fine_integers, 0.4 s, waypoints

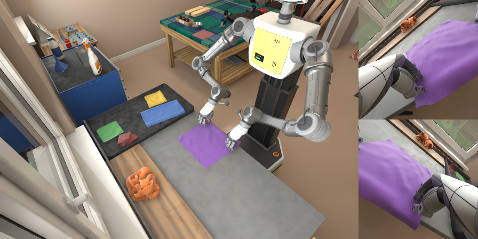R 478 -107 15, 0 0 -100, 100 1 0, 12, tips 16 38 133, 24 65 135, 7 66 135, -12 62 131. L 475 125 16, 0 0 -100, -100 -1 0, 20, tips 16 -33 134, 25 -70 136, 6 -69 135, -11 -69 131. Base. Camera 1142 609 1061, -37 -59 -72, -81 59 -7
47793,-10714,1546,-22111,-22291,-60,1188,1648,3754,13331,2442,6491,13461,657,6633,13457,-1153,6184,13113,47480,12484,1624,-22308,22097,-72,2001,1566,-3310,13439,2498,-6950,13567,645,-6912,13530,-1131,-6888,13131,0,0,0

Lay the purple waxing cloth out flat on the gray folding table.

47347,-10844,2587,-22339,-22519,-583,3334,1438,2305,13452,2446,7841,13590,659,7870,13578,-1152,7541,13212,47045,12497,2558,-22101,21875,-573,4295,1338,-1931,13426,2514,-8254,13604,647,-8198,13555,-1131,-7844,13131,-74,48,1
